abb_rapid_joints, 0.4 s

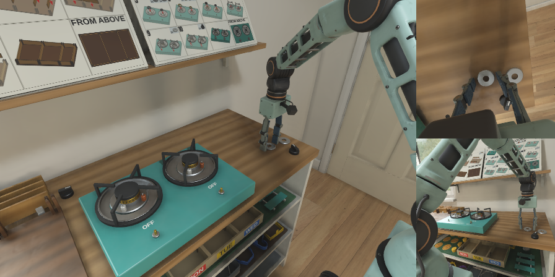R joints 20 37 -5 91 4 52 -26, 527 -218 803, 0 0 -100, 0 -100 0, 60. Torso joints 231. Base. Camera 101 426 1291, 66 -53 -53, -64 -77 -2
MoveAbsJ [20.2,37.4,-4.9,90.6,3.9,52.1,-26.5], vmax, fine, tool0;
g_MoveTo 59.6;
Set_torso [230.6];
Set_base [0.0,0.0,0.0];

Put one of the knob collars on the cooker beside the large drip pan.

MoveAbsJ [20.3,37.8,-4.9,90.5,3.9,51.8,-26.5], vmax, fine, tool0;
g_MoveTo 20.4;
Set_base [0.0,-0.1,0.0];
